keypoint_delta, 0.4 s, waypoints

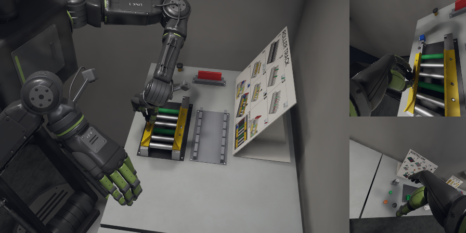R -120 618 458, 0 100 0, 89 0 -47, 96, tips 15 -12 123, 21 106 124, 4 106 125, -13 107 122, -28 104 102. L -77 908 935, -1 100 0, 45 0 -89, 24, tips 14 -28 124, 24 -66 125, 6 -67 125, -10 -42 56, -22 -42 51. Base. Camera 991, 1 70 72, 100 -1 0

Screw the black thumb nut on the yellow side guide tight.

R500500501501500499501500499 L501500502533501519465500478t501507500i500493500m500495500r500501508l500502504 B500500500
